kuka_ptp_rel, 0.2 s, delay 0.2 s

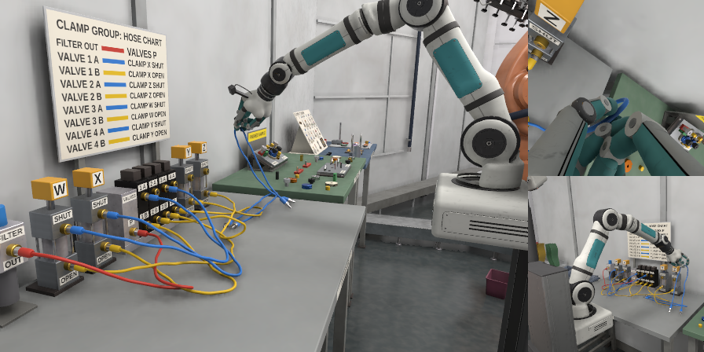R joints 7 23 93 -22 21 115, 785 -115 266, 68 -21 -70, -26 -96 3, 15, tips 0 -11 148, -20 6 93, 15 22 146, -6 7 147, 12 4 124. Torso joints 670. Base. Camera 160 1069 393, 40 -89 -22, -91 -41 1

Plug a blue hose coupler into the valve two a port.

PTP_REL {A1 -0.19, A2 -0.56, A3 -1.27, A4 0.60, A5 0.93, A6 -0.71}
GRIP(0.5)
